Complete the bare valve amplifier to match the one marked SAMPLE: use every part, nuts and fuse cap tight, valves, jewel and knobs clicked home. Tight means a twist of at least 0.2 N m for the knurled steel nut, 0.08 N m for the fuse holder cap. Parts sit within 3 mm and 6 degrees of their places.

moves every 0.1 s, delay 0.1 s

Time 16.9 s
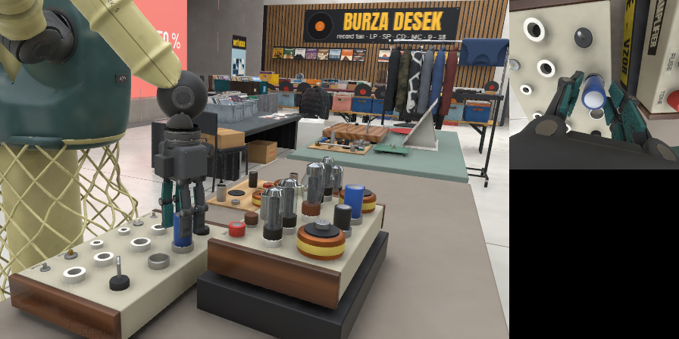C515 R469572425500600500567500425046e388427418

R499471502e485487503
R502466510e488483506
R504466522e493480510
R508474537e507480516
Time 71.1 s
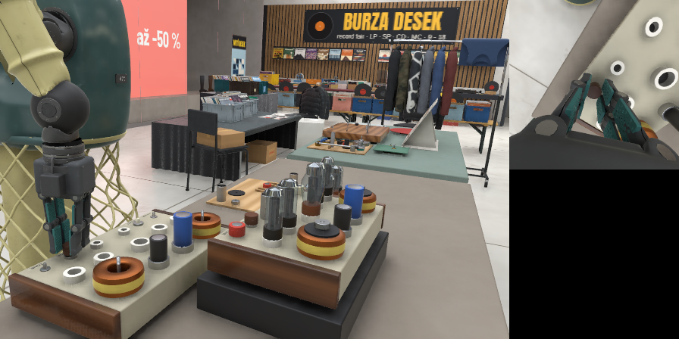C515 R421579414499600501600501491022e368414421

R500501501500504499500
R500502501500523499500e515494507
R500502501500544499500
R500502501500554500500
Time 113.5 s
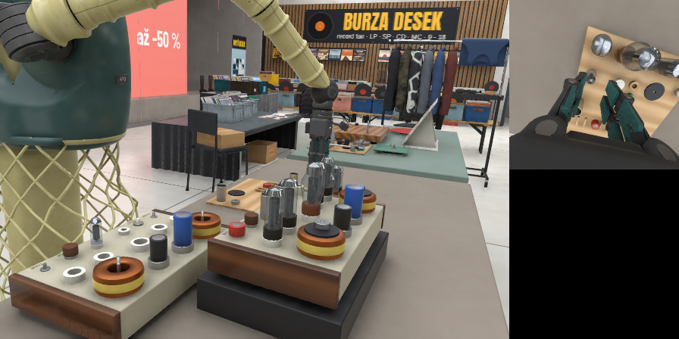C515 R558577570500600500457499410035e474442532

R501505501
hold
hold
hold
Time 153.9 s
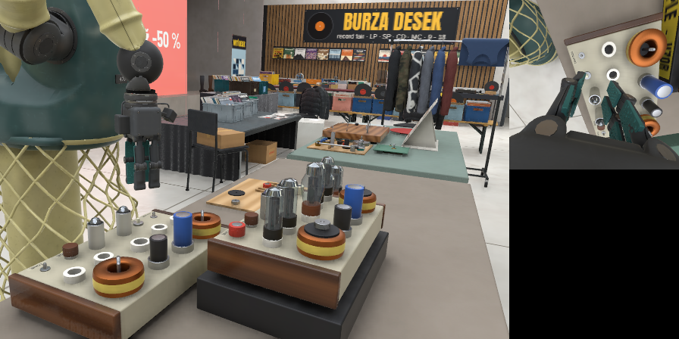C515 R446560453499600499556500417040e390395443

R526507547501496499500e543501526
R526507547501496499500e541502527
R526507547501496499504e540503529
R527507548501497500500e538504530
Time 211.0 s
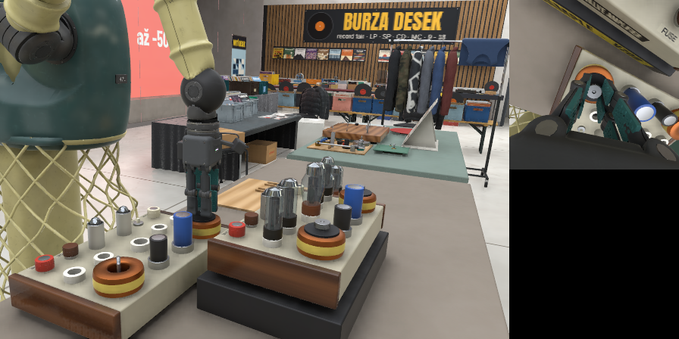C515 R476571445500600500462500407021e430404464

R500500501500554500500
R500500501500555500500
R500500501500555500500
R500500501500555500500e515502524
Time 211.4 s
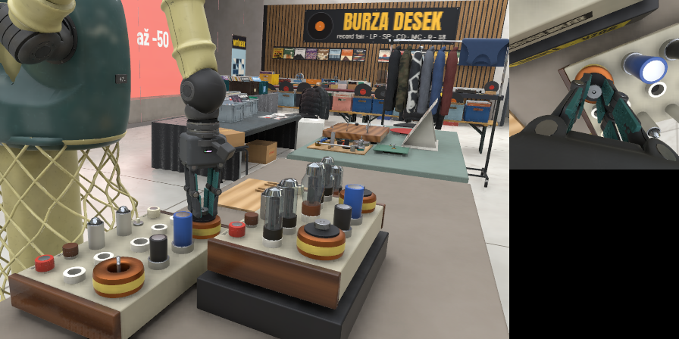C515 R476572445500600500406500465021e438404475

R500500501500554500500
R500500501500554500500
R500500501500555500500
R500499501500555500500
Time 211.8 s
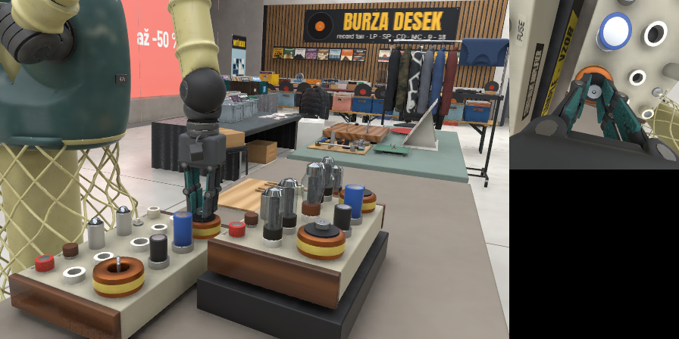C515 R476572445500600500410500544021e445405486

R500499501500554500500
R500499501500554500500
R500500501500554500500
R500500501500555500500
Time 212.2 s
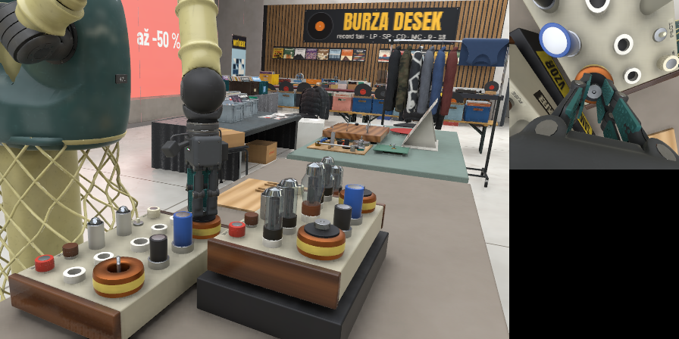C515 R476572445500600500471500596021e453409500

R500499501500555501500
R500499501500554501500
R500499501500543500500
R500499501499521500500
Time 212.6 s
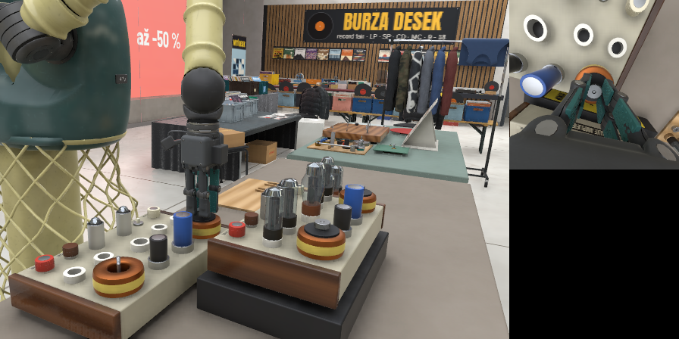C515 R476572445500600500549500587021e461417515

hold
hold
R500499501500499500515
hold
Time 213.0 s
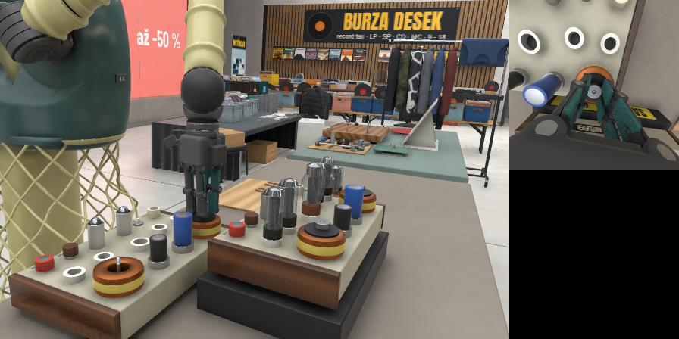C515 R476572445500600500558500582022e463419518

hold
hold
R500500500500496501500
R500500500500477501500
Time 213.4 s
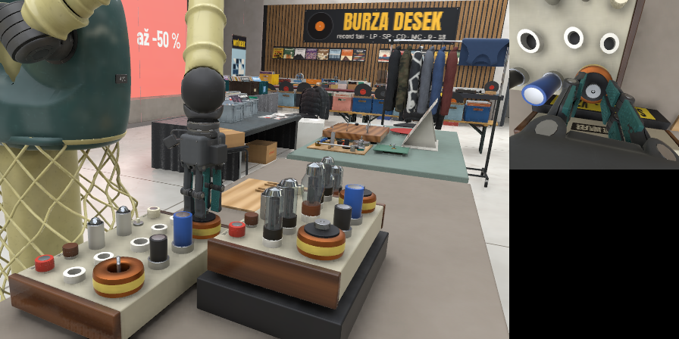C515 R476571445500600500557500582037e463419518

R500500500500457500500
R499499499500447500500
R499500500500446500500
R500499501500445500500
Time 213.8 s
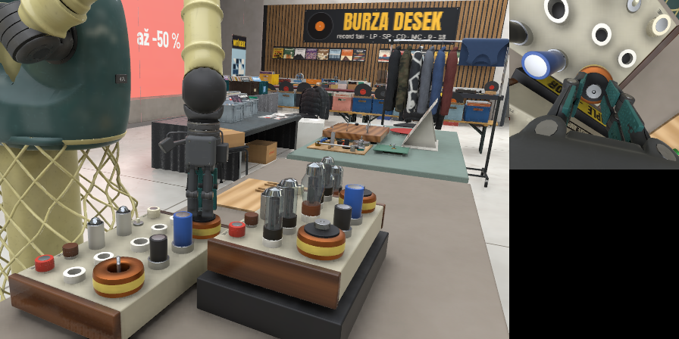C515 R476571445500600500498500600037e458414509

R500499501500445500500
R500499500500445500500
R500500500501446500500
R500500500501445500500
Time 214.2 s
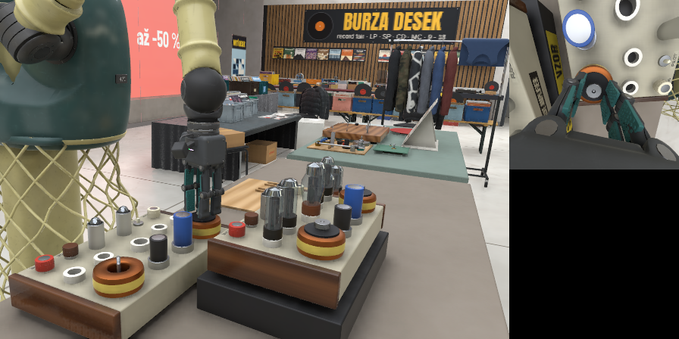C515 R476571445500600499425500566037e450407495

R500500500500445500500
R500499500500446500500
R500499501500446500500
R500500501500446500500
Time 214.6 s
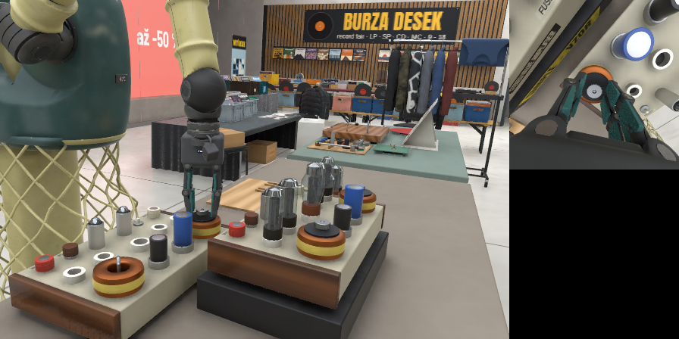C515 R476571445500600500401500490037e442404482

R500500500500445500500
R500499500500446500500
R499499500500446500500
R499500501500446500500
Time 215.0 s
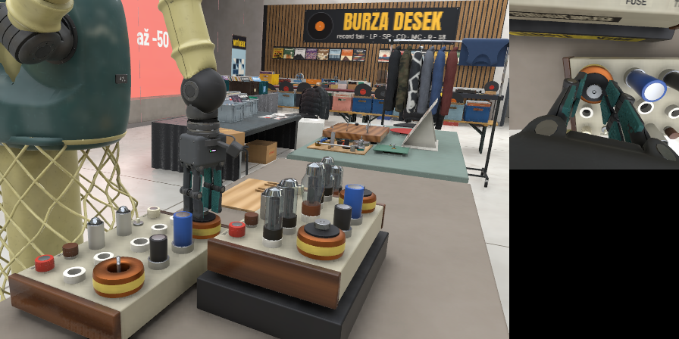C515 R476571445500600500440500420037e434404471

R500500501500445500500
R500500501500445500500
R500500500500446500500
R500499500500446500500
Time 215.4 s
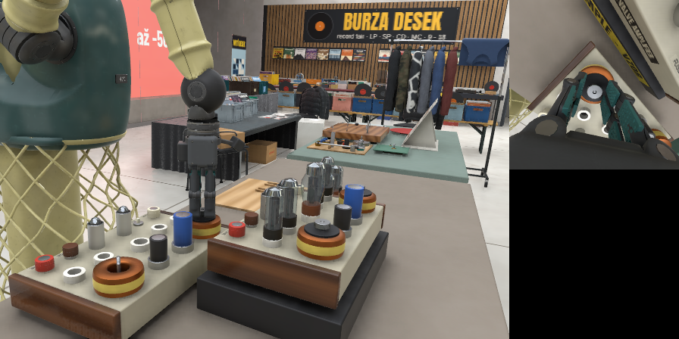C515 R476572445500600500518500402037e427405460

R500499500500446500500
R500500501500446500500
R500500501500446500500
R500500500500445500500
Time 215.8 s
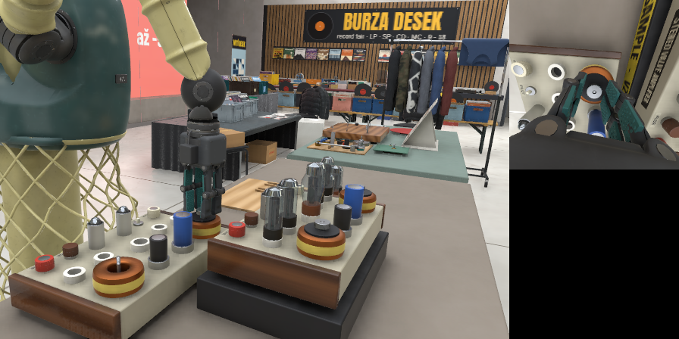C515 R476571445500600500584500445037e418409447

R500500500500449500500
R500500501500468500500e485511480
hold
hold
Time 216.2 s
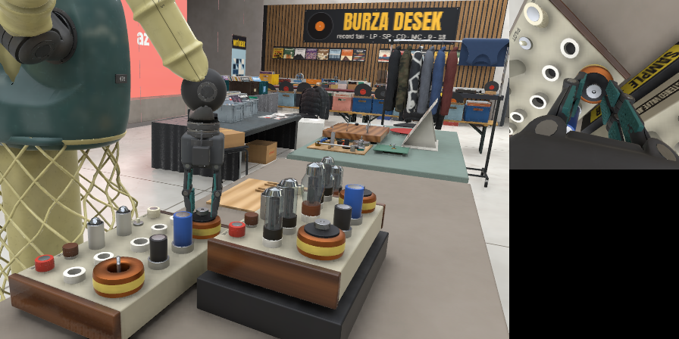C515 R476571445500600500600500502037e409415436

R500499501
hold
R500500500
R500501500500500500464
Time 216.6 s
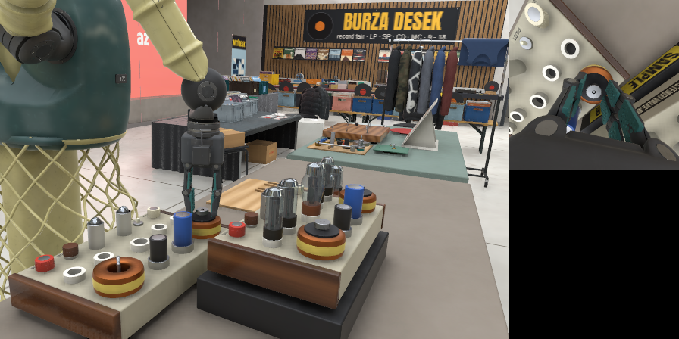C515 R476571445500600500600500502037e409415436

hold
hold
hold
R500500501500504500500
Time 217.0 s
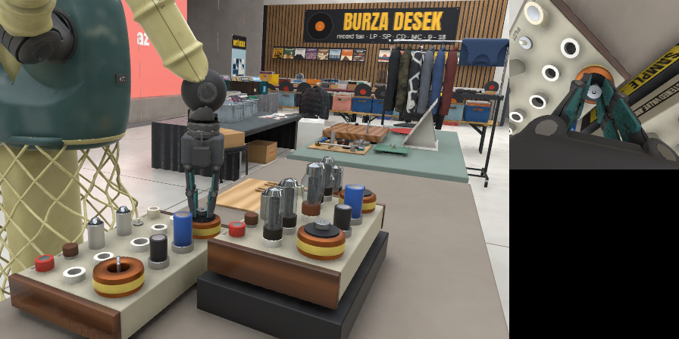C515 R476572445500600500600500502021e409415435

R500500501500523500500
R500500501500543500500
R500500501500553500500
R500500501499554500500
